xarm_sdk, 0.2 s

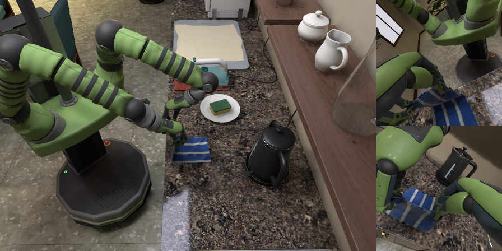R 609 132 133, 2 9 -100, 71 70 8, 0, tips 15 37 146, 23 50 143, 6 48 144. L 533 209 131, -2 -9 -100, 68 73 -8, 0, tips 14 -36 146, 22 -50 144, 6 -50 143. Camera 1096 -303 991, -45 47 -76, 72 70 1
right.set_servo_cartesian([608.7, 131.9, 132.7, 175.4, -3.1, 135.0])
right.set_gripper_position(0)
right.move_thumb(15.1, 36.5, 145.9)
right.move_index(22.7, 50.2, 143.2)
right.move_middle(6.3, 48.4, 143.9)
left.set_servo_cartesian([532.7, 208.6, 131.3, -175.4, 2.8, 136.9])
left.set_gripper_position(0)
left.move_thumb(14.3, -36.4, 145.7)
left.move_index(22.5, -50.4, 143.7)
left.move_middle(6.2, -49.7, 143.2)

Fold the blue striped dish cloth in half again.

right.set_servo_cartesian([616.6, 142.9, 128.6, 177.7, -2.6, 134.9])
right.set_gripper_position(4)
right.move_thumb(16.2, 51.2, 144.5)
right.move_index(21.1, 42.2, 139.9)
right.move_middle(6.0, 42.8, 141.4)
left.set_servo_cartesian([540.5, 218.3, 128.5, -172.8, 3.5, 137.6])
left.move_thumb(15.7, -50.5, 144.2)
left.move_index(20.7, -41.2, 139.6)
left.move_middle(6.1, -46.6, 141.9)
